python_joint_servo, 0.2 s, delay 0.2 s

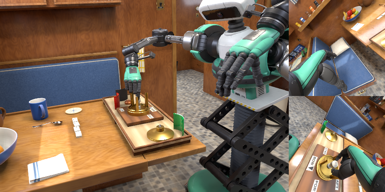R joints 116 63 -105 110 115 -54 -38, 494 -154 124, 0 -1 -100, 25 97 -1, 17, tips 14 24 124, 15 69 125, 6 43 74, -10 40 66, -22 39 60. L joints 27 67 35 124 77 -109 20, 410 399 301, 0 0 -100, -100 0 0, 96, tips 15 12 123, 21 -106 124, 4 -106 125, -13 -107 122, -28 -104 102. Torso joints 156. Base. Camera 807 832 471, -31 -89 -32, -94 35 -5
right.servo_j([2.027, 1.106, -1.827, 1.920, 2.007, -0.941, -0.657])
right.gripper.move(0.017)
right.move_thumb(0.014, 0.024, 0.124)
right.move_index(0.015, 0.069, 0.125)
right.move_middle(0.006, 0.043, 0.074)
right.move_ring(-0.010, 0.040, 0.066)
right.move_little(-0.022, 0.039, 0.060)
left.servo_j([0.474, 1.167, 0.614, 2.166, 1.345, -1.907, 0.355])
left.gripper.move(0.096)
left.move_thumb(0.015, 0.012, 0.123)
left.move_index(0.021, -0.106, 0.124)
left.move_middle(0.004, -0.106, 0.125)
left.move_ring(-0.013, -0.107, 0.122)
left.move_little(-0.028, -0.104, 0.102)
torso.move(0.156)
base.move(0.000, 0.000, 0.000)

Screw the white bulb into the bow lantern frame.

right.servo_j([1.902, 0.822, -1.692, 1.525, 2.275, -1.492, -1.563])
right.gripper.move(0.018)
right.move_thumb(0.015, 0.024, 0.124)
right.move_index(0.015, 0.069, 0.126)
right.move_middle(0.006, 0.044, 0.074)
right.move_little(-0.021, 0.039, 0.059)
left.servo_j([0.479, 1.172, 0.614, 2.164, 1.350, -1.907, 0.357])
torso.move(0.155)
